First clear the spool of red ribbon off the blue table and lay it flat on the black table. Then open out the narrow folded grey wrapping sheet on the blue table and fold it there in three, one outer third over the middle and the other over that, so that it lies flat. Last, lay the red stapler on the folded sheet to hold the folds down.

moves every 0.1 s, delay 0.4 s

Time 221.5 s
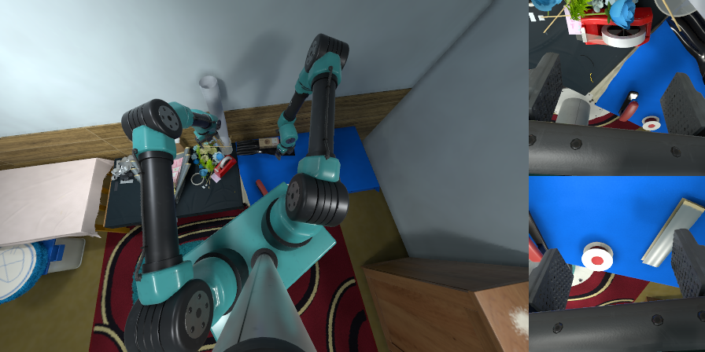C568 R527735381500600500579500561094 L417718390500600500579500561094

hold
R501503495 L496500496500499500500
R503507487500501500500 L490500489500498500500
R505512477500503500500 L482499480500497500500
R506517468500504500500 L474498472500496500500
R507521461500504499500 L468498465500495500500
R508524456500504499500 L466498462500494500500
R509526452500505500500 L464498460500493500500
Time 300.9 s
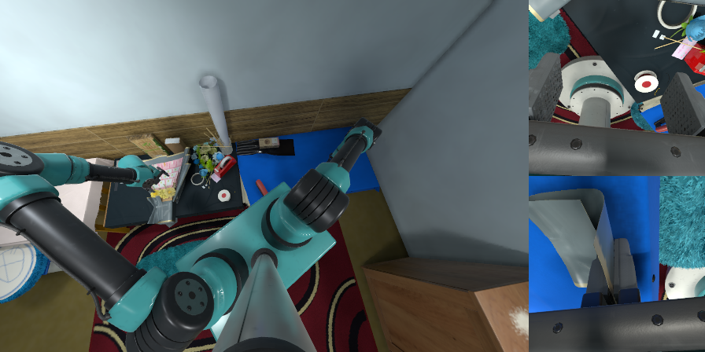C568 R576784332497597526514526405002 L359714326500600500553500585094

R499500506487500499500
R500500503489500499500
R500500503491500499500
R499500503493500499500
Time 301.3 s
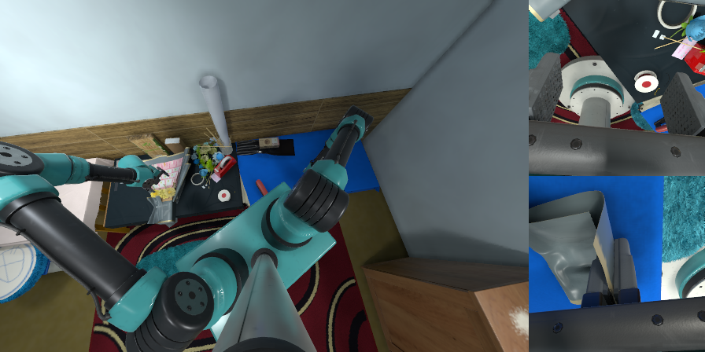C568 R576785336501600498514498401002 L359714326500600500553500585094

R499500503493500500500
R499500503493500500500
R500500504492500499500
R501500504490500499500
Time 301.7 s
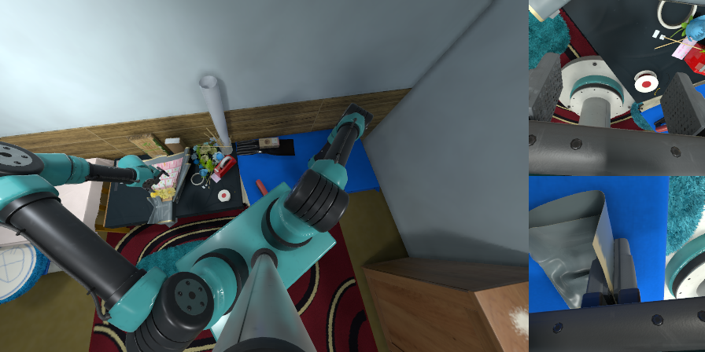C568 R576784338503599484514483402002 L359714326500600500553500585094

R501500505486500499500
R500500505484500498500
R499499505482500498500
R498498506483500498500
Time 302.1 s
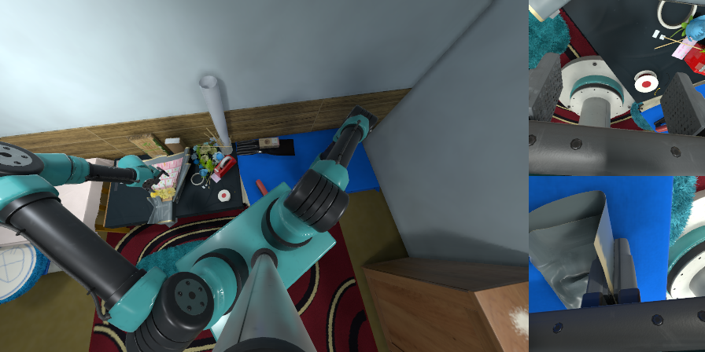C568 R575784340505596472513472405002 L359714326500600500553500584094

R499499505
R499501503501500501500
R500501501511500502500
R501501500516500502500
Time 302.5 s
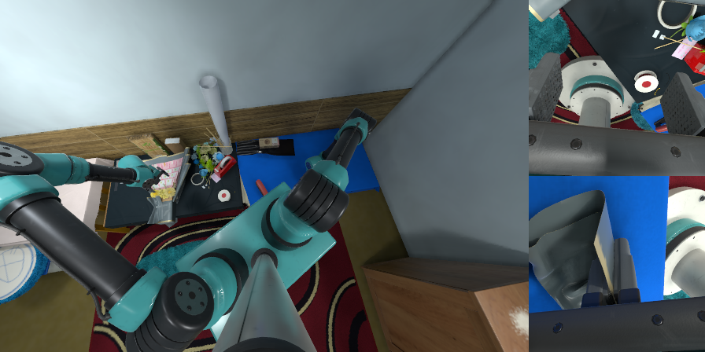C568 R575784342508586450512449415002 L359714326500600500553500585094

R500501500518500502500
R500501500517500502500
R499501500514500502500
R500500500511500502500
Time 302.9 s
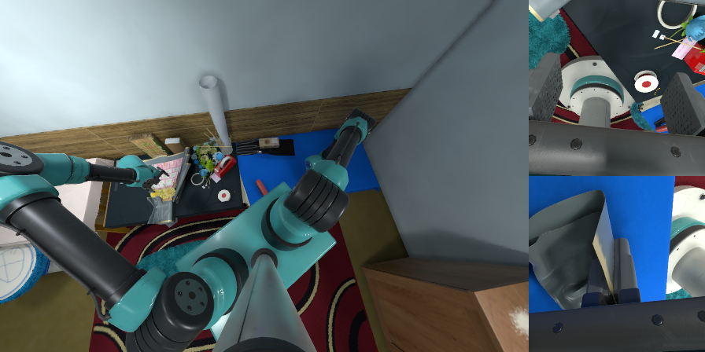C568 R575784343507589455513455412002 L359714326500600500553500585094

R500500500509500501500
R500500500507500500500
R501500500506500500500
R501501501507500500500
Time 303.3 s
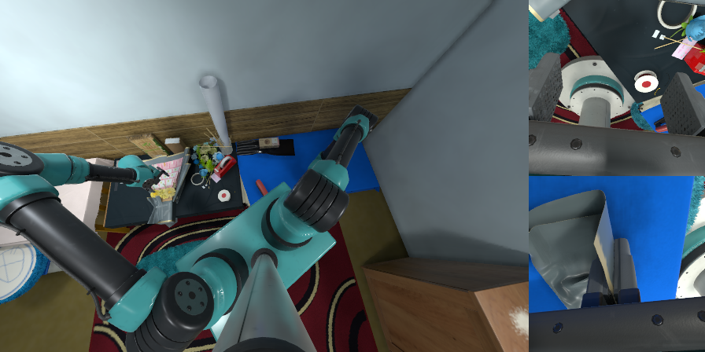C568 R575784343503597477514477404002 L359714326500600500553500585094

R500501501508500500500
R499500502510500500500
R500500502509500501500
hold
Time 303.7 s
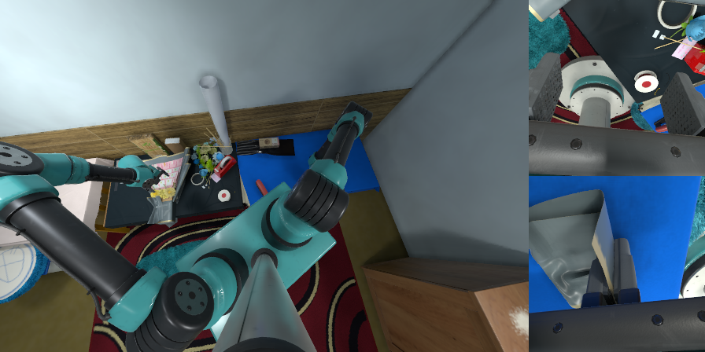C568 R575784343501599488514488402002 L359714326500600500553500585094

R500501500
hold
R500500500
hold
